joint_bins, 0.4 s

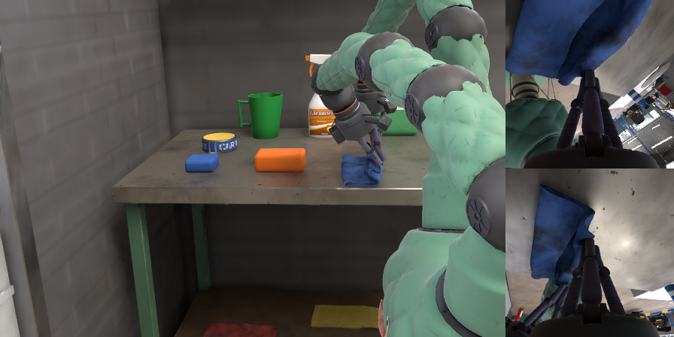R joints 69 7 11 93 -16 54 -32, 167 -674 936, -11 0 -99, -48 -88 5, 5. L joints -68 77 9 41 27 70 44, 165 -524 938, -48 -25 -84, -19 -91 38, 5. Torso joints 166. Camera 225 850 1322, 17 -94 -28, -98 -17 -5

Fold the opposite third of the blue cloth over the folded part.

125 133 132 127 129 118 132 50 131 125 135 133 126 113 118 51 128
